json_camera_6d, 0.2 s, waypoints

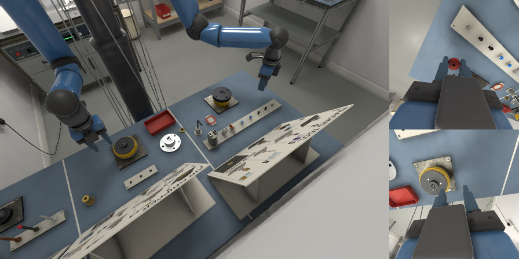R -345 54 674, 6 56 82, -83 48 -27, 42. L 318 -206 843, 6 57 82, -52 72 -46, 29. Base. Camera 680, -5 -57 -82
{"right": {"position": [-0.345, 0.054, 0.674], "rotation": [0.554, 0.668, -0.496, -0.831, 0.484, -0.275], "gripper": 0.042}, "left": {"position": [0.318, -0.206, 0.843], "rotation": [0.852, 0.399, -0.339, -0.520, 0.720, -0.460], "gripper": 0.029}, "base": [0.000, 0.000, 0.000]}

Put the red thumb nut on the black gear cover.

{"right": {"position": [-0.412, 0.077, 0.660], "rotation": [0.614, 0.632, -0.473, -0.787, 0.531, -0.313], "gripper": 0.042}, "left": {"position": [0.256, -0.193, 0.817], "rotation": [0.894, 0.338, -0.293, -0.444, 0.750, -0.490], "gripper": 0.000}, "base": [0.000, 0.000, 0.000]}
